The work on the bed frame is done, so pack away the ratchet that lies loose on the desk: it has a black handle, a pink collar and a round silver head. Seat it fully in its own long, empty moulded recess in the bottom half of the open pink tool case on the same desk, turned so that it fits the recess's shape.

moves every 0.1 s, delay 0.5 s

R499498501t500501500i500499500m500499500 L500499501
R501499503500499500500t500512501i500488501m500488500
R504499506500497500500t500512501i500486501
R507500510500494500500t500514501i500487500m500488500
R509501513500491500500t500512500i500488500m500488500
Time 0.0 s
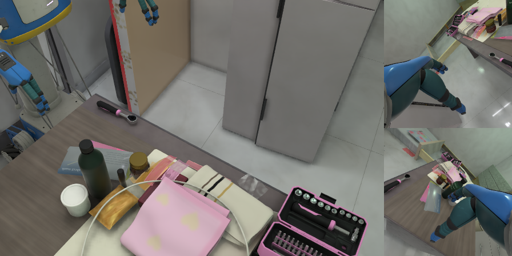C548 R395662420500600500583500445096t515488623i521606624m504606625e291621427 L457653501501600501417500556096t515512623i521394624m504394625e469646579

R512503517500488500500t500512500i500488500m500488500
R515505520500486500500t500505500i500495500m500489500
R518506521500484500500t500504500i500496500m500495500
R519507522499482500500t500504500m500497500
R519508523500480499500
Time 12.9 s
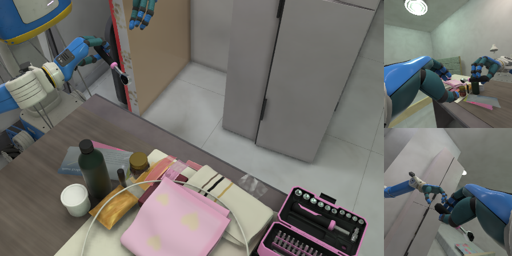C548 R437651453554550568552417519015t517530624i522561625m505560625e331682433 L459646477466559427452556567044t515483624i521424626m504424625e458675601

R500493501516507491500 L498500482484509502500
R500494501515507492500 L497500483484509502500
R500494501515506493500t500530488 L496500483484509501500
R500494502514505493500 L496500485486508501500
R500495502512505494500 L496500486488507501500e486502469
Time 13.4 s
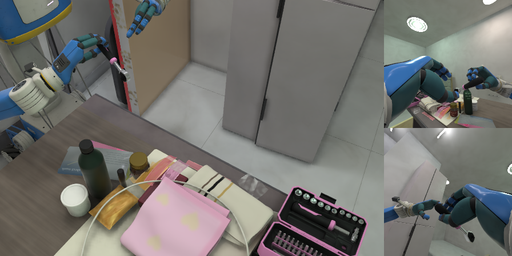C548 R438646453566523571542410490015t517530624i522561625m505560625e329693443 L458645469452537420460572557044t515483624i521424626m504424625e453684593

R500495502510504495500 L497500489490506501500e493498477
R500496502508504496500 L497500491491505501500e495496481
R500497502506503496500 L498499494493504501500e495497484
R500497502504502497500 L498498495495503501500
R500498501503501498500 L498498498
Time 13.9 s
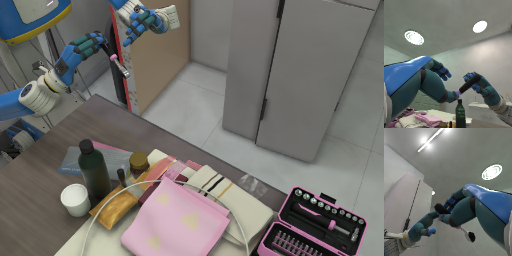C548 R439643453575497567528411464015t516530624i522561625m505560625e332704457 L456645461439515422465583543044t515483624i521424626m504424625e440694572

L498499499499500500500
L499499501
R499498502
hold
hold
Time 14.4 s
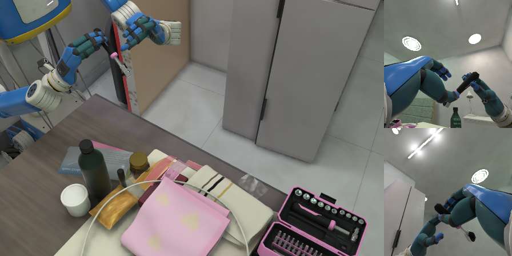C548 R439642453577485562521414453015t516530624i522561625m505560625e334708466 L455645457434504425466587535044t515483624i521424626m504424625e437693563

hold
R499498502 L499497502
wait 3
Lt500496500i500504500m500504500
L498498500501501500500t501490499i500506499m500503499
L497498499501502499500t500496500i500503500m500503500
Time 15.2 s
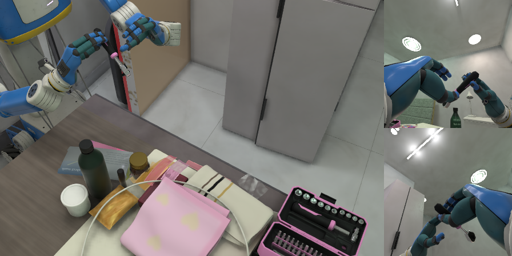C548 R439642453578484561520415452015t516530624i522561625m505560625e334708467 L455645457434504425466587535044t515483624i521424626m504424625e436693563

L496498498502503499500t501489498i500507498m500504499
L496498497502503499500t500502500i500499500m500499500
L495498497503503499500t500503501m500500501
L495498497503503499500i500497501
L495498497503503499500
L495498496502503500500
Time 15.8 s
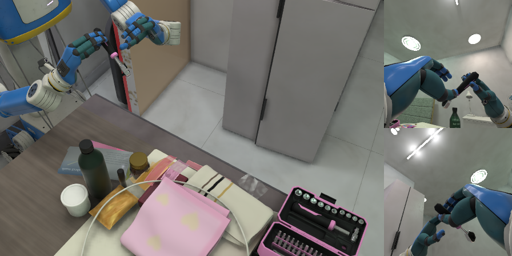C548 R439642453578484561520415452015t516530624i522561625m505560625e334708467 L454645456433505426466587536034t515476624i521429625m504427625e437693562

L495498496502503500500
Rt499530487i499483493 L495498496502503499500
L495498497503503499500
L495499497503502499500
L494499497503503499500
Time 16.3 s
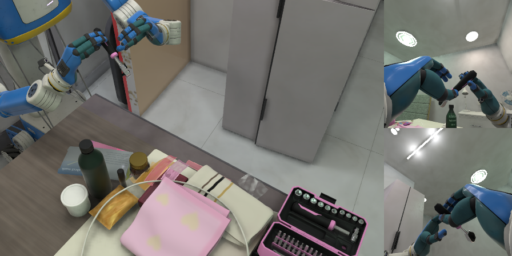C548 R439642453578484561520415452015t516530624i522561625m505560625e334708467 L452645454429509430470586542035t515478625i521428625m504428626e439690561

L494498497502503499500
L494498498502503499500
L494499498503503500500
L494499498503503500500
L495498497502502499500
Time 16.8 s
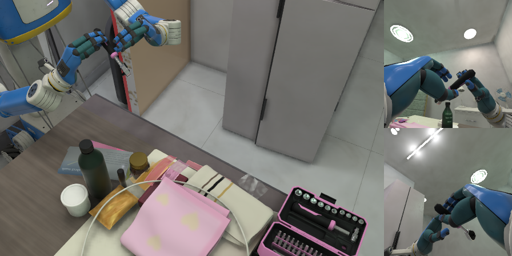C548 R439642453578484561520415452015t515530624i522560625m505560625e334708467 L450645452426513434473584547035t515478625i521428625m504428626e441688560

L496499498501502499500
hold
L499499501
hold
hold
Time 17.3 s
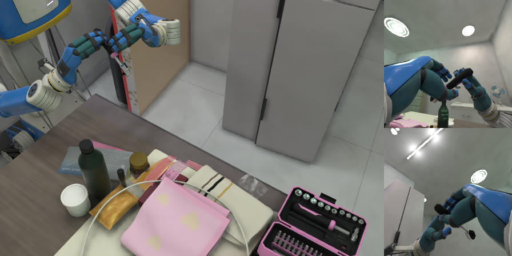C548 R439642453578484561520415452015t515530624i522560625m505560625e334708467 L447645451423516438476582552035t515478625i521428625m504428626e442686559

Rt501530488m500486493 L499497502t500496500i500502500m500503500
L498496502t500494500i500504500m500506500
Lt500494500i500504500
Lt500495500i500505500m500506500
Lt500495500i500504500m500506500
Lt500496500i500505500m500506500
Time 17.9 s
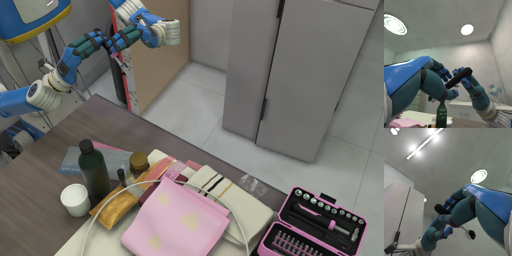C548 R439642453577484561520415452015t515530624i522560625m505560625e334708467 L446645450422517440477582553035t515478625i521428625m504428626e443685558

Lt500496500i500505500m500506499
Lt499500500i500505500m500501499
Lt500498499i500501500m500502499
Lt501486496i500506498m500506498
Lt502474490i499514494m500510496
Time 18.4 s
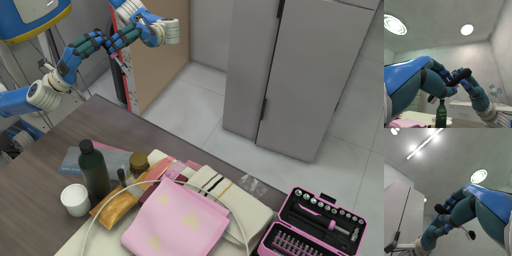C548 R439642453577484561520415452015t515530624i522560625m504560625e334708467 L446645450422517440477582553019t516470625i521435625m504437626e443685558

Lt503467486i499520492m500513495
Li499519492m501513494
Rt500516495i498491497m500493497
Rt499500500i500499500m500499500
Rt500498500i501502500m500502500
Rt500497500i501504500m500504500
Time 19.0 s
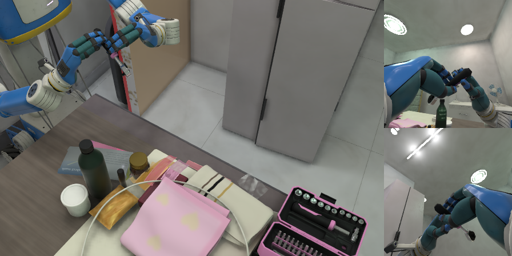C548 R439642453578484561520415452015t515530624i522560625m504560625e334708467 L446645450422517440477582553014t515468624i521439625m504439626e443685558

R500499502t500492500i500511500m500512500
Rt500485499i499516500m500516500
Rt500490500i499512500m500512500
hold
hold
Rt500501500
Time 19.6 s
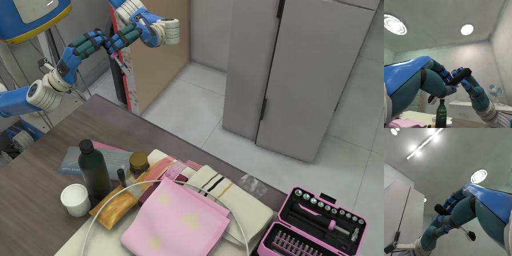C548 R439642453577484561520415452021t515527624i523563625m504562625e334708467 L446645450422517440477582553013t515467624i521439625m505439626e443685558

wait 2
R495499498
R490500495
R484501491
R481501489e486499494
R479501487e485499493
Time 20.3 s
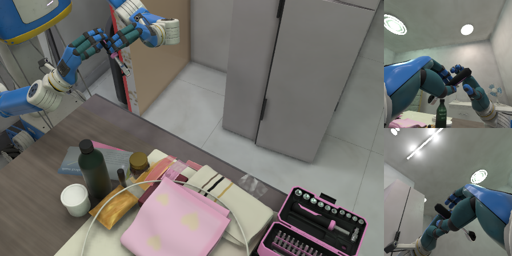C548 R439642453577484561520415452047t515516624i522578625m504578625e335709467 L446645450422517440477582553013t515467624i521439625m505439626e443685558

R480501486e486498494
R486499490499500501500e491498495 L500498502501499499500
R492498496498499502500 L500499503502499499500
R495497499496499504500 L500500505502499498500
R495497499495500505500 L499499506503499497500
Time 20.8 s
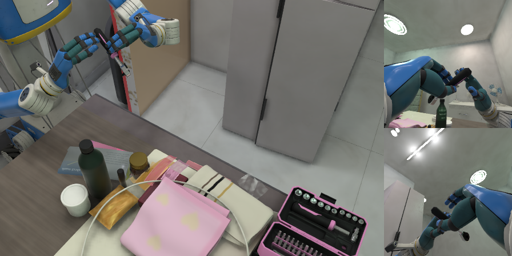C548 R433643450577484561520415452047t515516624i522578625m504578625e331709467 L446645450422517440477582553013t515467624i521439625m505439626e443685558

R493497498494500506500 L498499507504499496500
R491496498494499507500 L498499507505499496500
R490495498492499508500 L499500508505499495500
R489494497491499509500 L499500509505498494500e513492514
R487494496490499510500 L498501509506498493500t505469486
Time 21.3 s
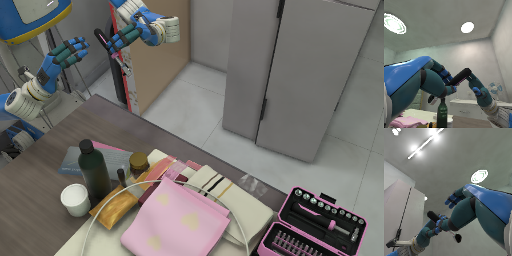C548 R428643446578489562524414455047t515516624i522578625m504578625e325707463 L446645451423520439478581555013t515467624i521439625m505439626e444685559

R486494496490499511500 L498501510507498494500
R486495496489500511500 L498501510508498493500
R487495497489500511500 L498501510508498493500
R487495497489499512500e476465475 L497501509507498493500
R487495497489499512500e478464476 L497502509507498493500
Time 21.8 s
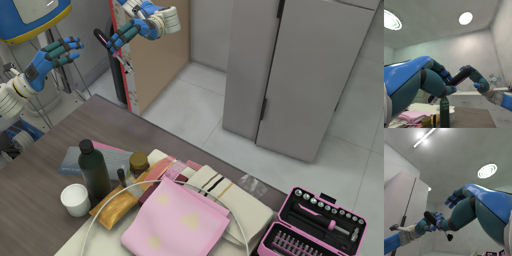C548 R424642444577507563536413466047t515516624i522578625m504578625e316701453 L446647453427532440483577561013t515467624i521439625m505439626e448683565

R487495497489499512500e480463479 L497502508507497493500
R488496499489499511500e483466483 L497503508508498493500t502469486m500511495
R488495499489499511500 L497503508508498493500
R488497499489499511500 L497503509507498493500
R488497499489499512500 L497503509507497493500
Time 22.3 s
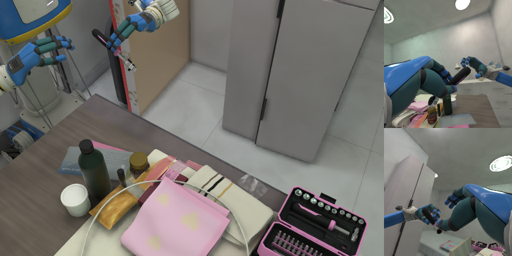C548 R417642441573532561552417482047t515516624i522578625m504578625e304687441 L445649457433547442489570570013t517467624i521439625m505440625e454679573

R488498500489499512500 L497504509507498493500
R488497501489499512500 L497504508508498493500
R488497501490499512500 L496505508508498493500
R488498502489499512500 L496504507508497493500
R489498502489499511500 L495504508507498493500t501469486
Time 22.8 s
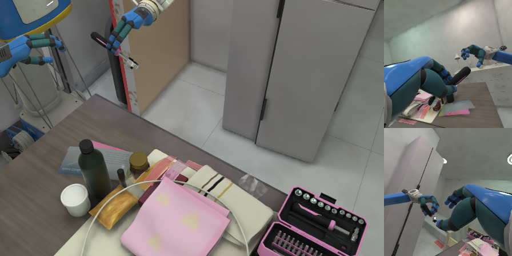C548 R411642439563556554567426497047t515516624i522578625m504578625e295670433 L444652461442562447494562578013t517467624i521439625m504440625e460672579

R489499502489499511500e492468497 L495504508507498492500
R489499502489499511500 L496505508507498493500
R489500503489499512500 L495505507508498493500
R489500503489499512500 L496505507508498493500
R489499503490499512500 L495505507507498493500
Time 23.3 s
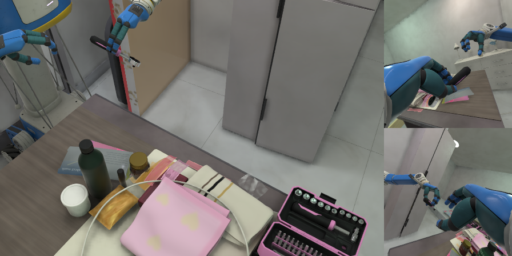C548 R405642438549576543581442510047t515516624i522578625m504578625e290654429 L443656464452574454497552586013t517467624i521439625m504440625e464665583

R489499504489499511500 L495506508507498493500
R489500505489499511500 L494506507507498493500
R490501505489499511500 L494505507508498493500
R490502504490500511500 L494506506508498493500
R490501504490500510500 L494506505507498493500
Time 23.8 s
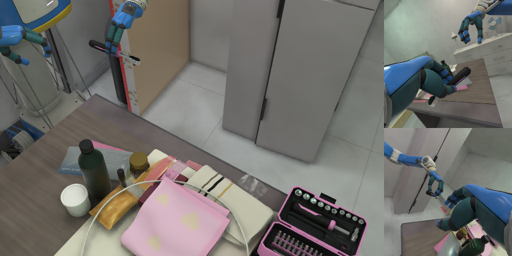C548 R399643438533590528590461520047t515516624i522578625m504578625e287640428 L441660467463585462500541591013t517467624i521439625m504440626e467658585

R491501505491499509500 L495505504506498494500
R492501504492499508500 L495504504505498495500
R494501504494499507500 L496503504504499496500t500469487
R495501504495500506500 L496502504503499497500
R496500503496500505500 L497501503503499497500
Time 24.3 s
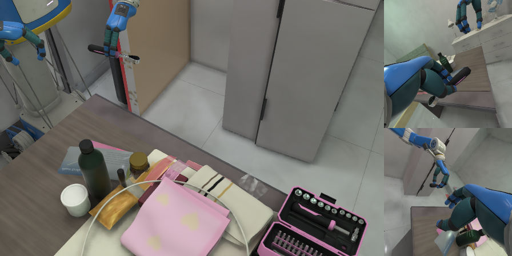C548 R394644439515598512595482526047t515516624i522578625m504578625e287627428 L439664470474593472500529596013t517467624i521439625m504440626e468652585

R497500502497500503500 L497501503
R498499502
R499499502499500501500
hold
R499498501
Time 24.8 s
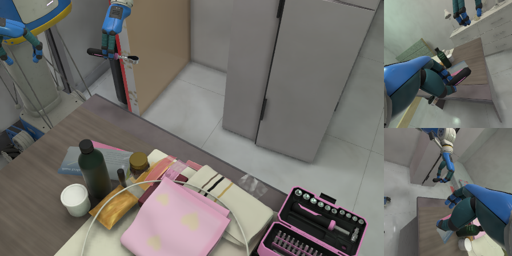C548 R390646439503600501596497528047t515516624i522578625m504578625e287618430 L437667472481596479500522598013t515467624i521439625m504439626e469649583

hold
hold
hold
B501501500
B502502500
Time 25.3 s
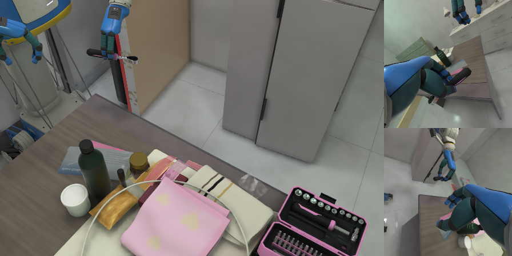C548 R390646440500600499596500528047t515516624i522578625m504578625e287615430 L437667472483596480500520598013t515467624i521439625m504439626e469649583

B504503500
B505504500
B506504500
B506505500
B508506500
B509508500
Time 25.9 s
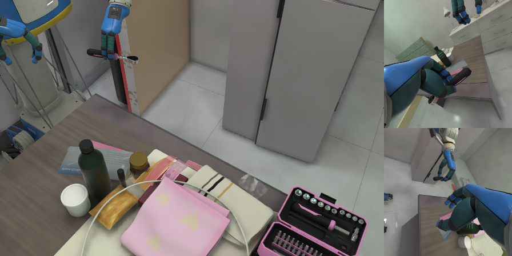C548 R390646439500600499596500528047t515516624i522578625m504578625e288615430 L437667472483596480500520598013t515467624i521439625m504439626e469649583

B510508500
B510508500
B511509500
B512510500
B512510500
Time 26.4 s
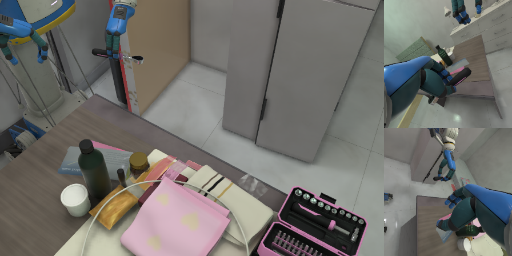C548 R394646440500600499596500528047t515516624i522578625m504578625e292615431 L441667472483596480500520598013t515467624i521439625m504439626e473649583

B513510500
Lt503469487 B513511500
B514511500
B514511501
B514511501
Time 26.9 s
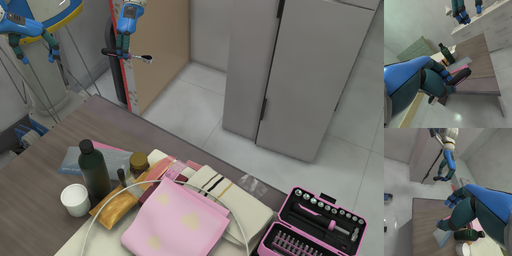C548 R401646440500600499596500528047t515516624i522578625m504578625e299615431 L448667473483596480500520598013t515467624i521439625m504439626e480649584

B514511500
B513511500
B513511500
B513511500
B513510500
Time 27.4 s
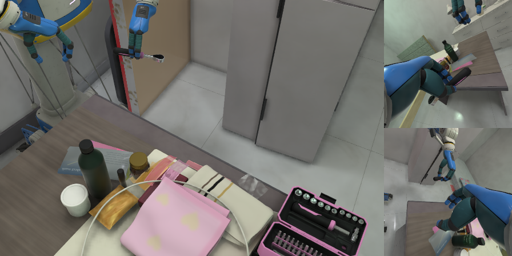C548 R410646441500600499596500528047t515516624i522578625m504578625e308615432 L457667474483596480499520598013t516467624i521439625m504439626e489649584

B512510500
B512509500
B511509500
B510508500
B509507500
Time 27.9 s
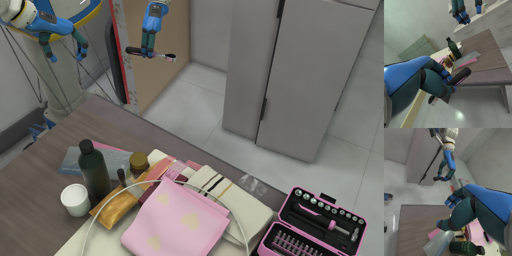C548 R419646442500600499596500528047t515516624i522578625m504578625e317615433 L466667475483596480499520598013t516467624i521439625m504439626e498649585

B508506500
B507506500
B506505500
B505504500
B504503500
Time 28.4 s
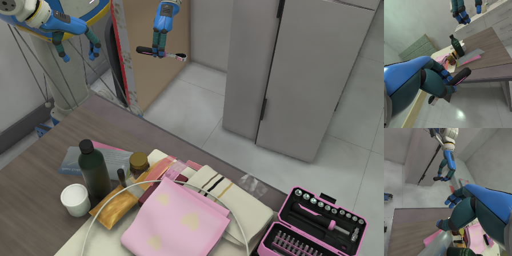C548 R426646443500600499596500528047t515516624i522578625m504578625e324616433 L474667475483596480499520598013t516467624i521439625m504439626e505649586

hold
B501501500
hold
B501501500
B502500500
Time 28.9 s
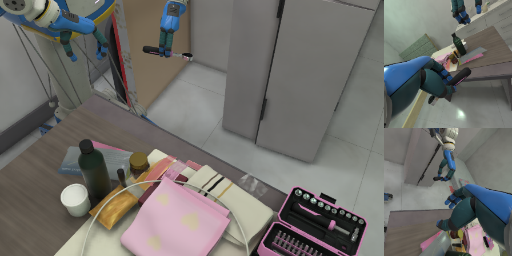C548 R431646443500600499596500528047t515516624i522578625m504578625e328616434 L478667476483596480499520598013t516467624i521439625m504439626e510649586

B502500500
B503500500
B504500500
B505500500
B505500500
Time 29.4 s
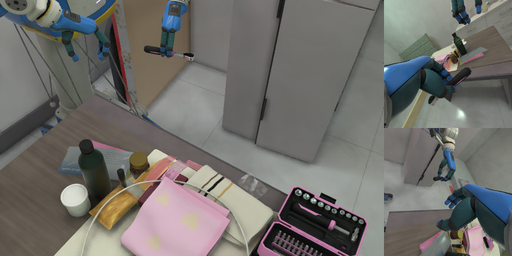C548 R431646443500600499596500528047t515516624i522578625m504578625e329616434 L479667476483596480499520598013t516467624i521439625m504439626e511649586

B506500500
B507500500
B507500500
B508500500
B509500500
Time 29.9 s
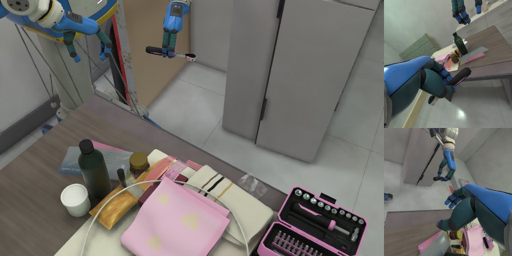C548 R433646442500600499596500528047t515516624i522578625m504578625e331616433 L480667475483596480499520598013t516467624i521439625m504439626e512649585

B510500500
B510500500
B511500500
B511501500
B512501500
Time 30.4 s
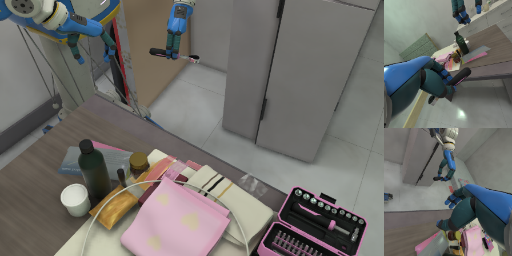C548 R436646440500600499596500528047t515516624i522578625m504578625e334615431 L483667473483596480499520598013t516467624i521439625m504439626e515649584

B513500500
B514500500
B514500500
B514500500
B514500500
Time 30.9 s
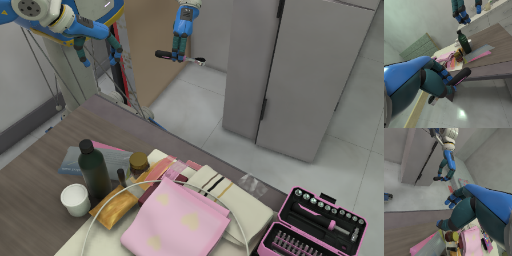C548 R440646437500600499596500528047t515516624i522578625m504578625e338615428 L488667470483596480499520598013t516467624i521439625m504439626e520649581

B515500500
B516500500
B516500500
B516501499
B517501499
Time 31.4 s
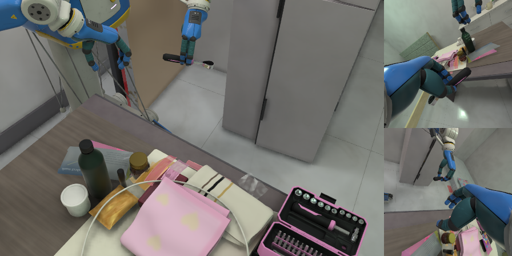C548 R446646433500600499596500528047t515516624i522578625m504578625e344615424 L494667466483596480499520598013t516467624i521439625m504439626e525649577

B517500500
B517500500
B518500500
B518500500
B518500500
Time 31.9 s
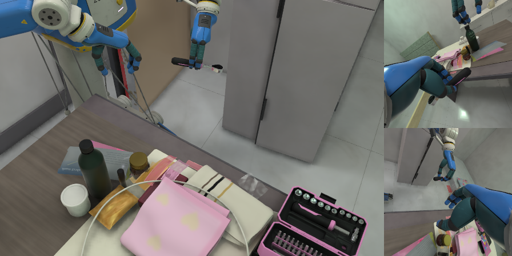C548 R453646429500600499596500528047t515516624i522578625m504578625e351615420 L500667462483596480500520598013t516467624i521439625m504439626e532649572

B518500500
B519500500
B519500500
B519501500
B519501500
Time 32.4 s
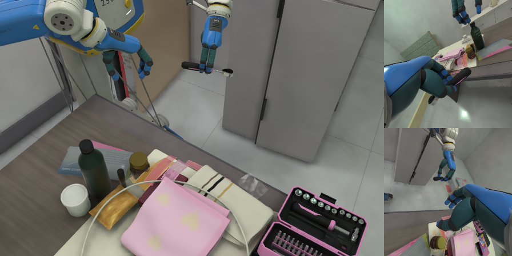C548 R460646424500600499596500528047t515516624i522578625m504578625e358616415 L508667457483596480500520598013t516467624i521439625m504439626e540649567

B519500500
B518500500
B518500499
B518500499
B519500500
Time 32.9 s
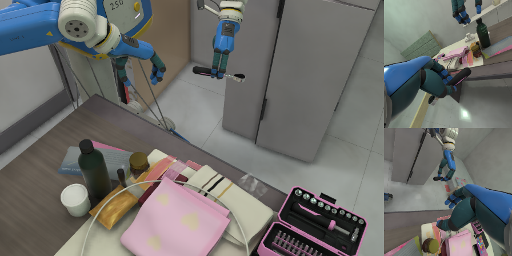C548 R468646419500600499596500528047t515516624i522578625m504578625e366616410 L516667451483596480500520598013t516467624i521439625m504439626e548649562

B518500500
B518501500
B518500500
B518500500
B517500500
